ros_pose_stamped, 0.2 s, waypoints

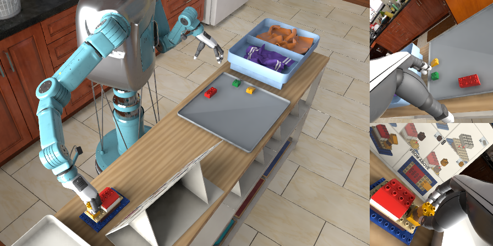R 144 -760 869, 1 -2 -100, 90 -44 2, 23, tips 15 25 124, 22 64 125, 4 61 124. L 404 66 950, 0 0 -100, -100 0 0, 96, tips 15 12 123, 21 -106 124, 4 -106 125. Base. Camera 554 -1336 1915, -12 70 -71, 98 20 3
right_pose: {position: {x: 0.1439, y: -0.7603, z: 0.8693}, orientation: {x: 0.849, y: 0.528, z: -0.001, w: 0.011}}
right_gripper: {position: 0.0231}
right_thumb: {thumb_x: 0.0153, thumb_y: 0.0246, thumb_z: 0.1243}
right_index: {index_x: 0.0217, index_y: 0.0643, index_z: 0.1251}
right_middle: {middle_x: 0.0037, middle_y: 0.0610, middle_z: 0.1241}
left_pose: {position: {x: 0.4042, y: 0.0658, z: 0.9496}, orientation: {x: 0.707, y: -0.707, z: 0.001, w: 0.000}}
left_gripper: {position: 0.0960}
left_thumb: {thumb_x: 0.0152, thumb_y: 0.0120, thumb_z: 0.1231}
left_index: {index_x: 0.0212, index_y: -0.1057, index_z: 0.1242}
left_middle: {middle_x: 0.0041, middle_y: -0.1062, middle_z: 0.1253}
base: {forward: 0.0000, left: 0.0000, turn_left: 0.000}

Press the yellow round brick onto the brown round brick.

right_pose: {position: {x: 0.1428, y: -0.7594, z: 0.8593}, orientation: {x: 0.849, y: 0.528, z: -0.001, w: 0.009}}
right_gripper: {position: 0.0081}
right_thumb: {thumb_x: 0.0193, thumb_y: 0.0556, thumb_z: 0.1133}
right_index: {index_x: 0.0197, index_y: 0.0453, index_z: 0.1181}
right_middle: {middle_x: 0.0047, middle_y: 0.0520, middle_z: 0.1201}
left_pose: {position: {x: 0.4045, y: 0.0649, z: 0.9496}, orientation: {x: 0.707, y: -0.707, z: 0.000, w: 0.000}}
